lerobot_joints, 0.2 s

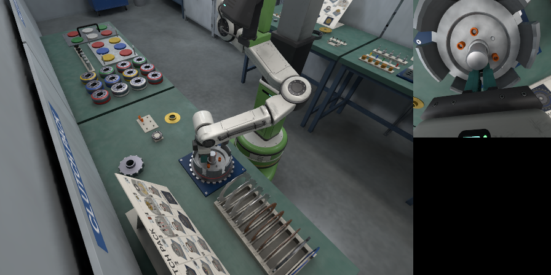R joints -92 75 115 110 -67 -72 6, 617 200 928, 0 0 -100, 50 86 -1, 11. Torso joints 575. Base. Camera 942 669 1721, -39 -53 -75, -81 58 1
{"j1.pos": -92.4, "j2.pos": 75.3, "j3.pos": 115.4, "j4.pos": 109.7, "j5.pos": -66.9, "j6.pos": -72.4, "j7.pos": 6.0, "grip.pos": 12, "t1.pos": 575.1, "forward.pos": 0.0, "left.pos": 0.0, "turn_left.pos": 0.0}

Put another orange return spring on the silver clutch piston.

{"j1.pos": -92.3, "j2.pos": 74.9, "j3.pos": 115.6, "j4.pos": 109.5, "j5.pos": -66.4, "j6.pos": -72.2, "j7.pos": 6.0, "grip.pos": 0, "t1.pos": 575.1, "forward.pos": 0.1, "left.pos": -0.1, "turn_left.pos": 0.0}
